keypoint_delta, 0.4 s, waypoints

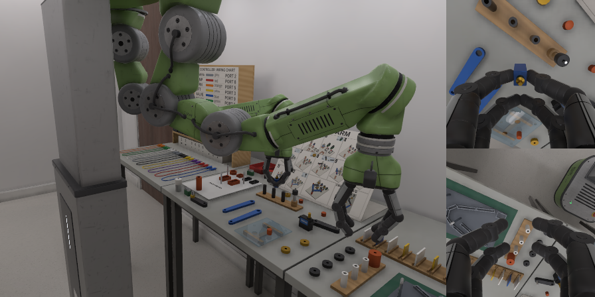R 268 285 517, 0 100 0, -90 0 44, 30, tips 18 -23 146, 18 23 147, -18 23 147, -18 -23 147. L 192 374 994, 1 100 -1, 97 -1 -25, 10, tips 18 12 146, 18 -14 146, -18 -5 145, -18 5 145. Base. Camera 480, 0 25 97, 100 -2 0

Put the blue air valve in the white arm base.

R500500501504499497496499501i500500500m500500500r500500500 L469498606486500521511499484t500484493i500524489m500520488r500480488 B500500500
